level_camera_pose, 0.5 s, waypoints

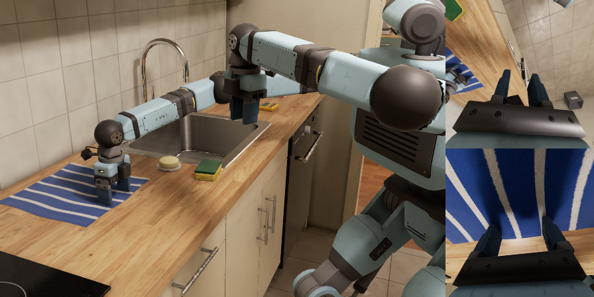R -293 558 1076, 0 100 0, 37 0 93, 76. L 52 302 979, 0 100 0, 60 0 -80, 34. Camera 1485, 0 37 93, 100 -1 0
R427639519500600500537500593076 L513576495500600500560500420034

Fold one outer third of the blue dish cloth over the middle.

R437641516500600500538500592076 L503583486500600500585500448034
